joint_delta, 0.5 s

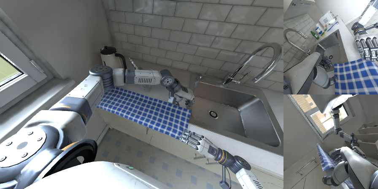R joints -6 45 -21 78 142 -74 -135, 310 -149 910, 29 73 -62, -9 66 74, 65, tips 15 7 124, 21 87 125, 4 86 125, -13 87 122, -28 89 109. L joints 75 23 -89 87 86 -40 -14, 460 -81 1017, 4 -13 -99, -29 95 -13, 32, tips 15 -23 124, 21 -71 125, 4 -70 125, -13 -71 122, -27 -73 109. Torso joints 694. Head 22 52. Camera 110 28 1478, 57 23 -79, 38 -93 0

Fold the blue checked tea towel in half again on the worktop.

R506493496495495501500499t500499500i500500500m500500500r500500500l500500500 L457335510282569502341501t500500500l500500500
